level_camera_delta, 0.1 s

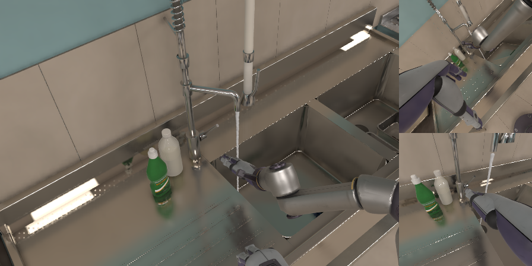R 8 999 723, -60 80 -7, 2 10 100, 34, tips 61 114 82, 34 159 105, 6 170 111, -22 161 105. L 84 795 329, 0 100 0, 35 0 -94, 106, tips 17 12 136, 28 -115 137, 6 -116 138, -18 -116 134. Camera 1418, -5 72 69, 100 7 0

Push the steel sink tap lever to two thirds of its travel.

done
